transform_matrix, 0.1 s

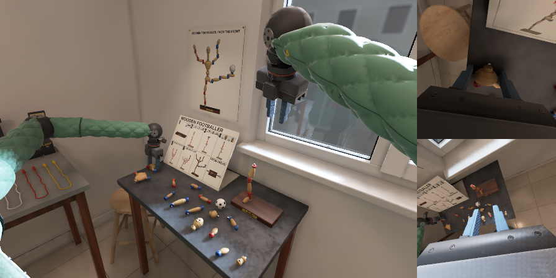R 726 -174 475, 39 16 -91, -8 -98 -20, 29. L 741 513 17, -12 -1 -99, 4 -100 0, 59. Camera 216 -413 630, 66 64 -39, 70 -72 2
right matrix: 0.918 -0.084 0.388 0.726 -0.156 -0.975 0.157 -0.174 0.366 -0.205 -0.908 0.475; gripper: 0.029
left matrix: 0.992 0.039 -0.117 0.741 0.038 -0.999 -0.008 0.513 -0.117 0.003 -0.993 0.017; gripper: 0.059

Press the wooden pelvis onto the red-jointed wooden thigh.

right matrix: 0.918 -0.084 0.389 0.726 -0.156 -0.975 0.157 -0.174 0.366 -0.205 -0.908 0.475
left matrix: 0.992 0.039 -0.116 0.740 0.039 -0.999 -0.008 0.513 -0.116 0.003 -0.993 0.015
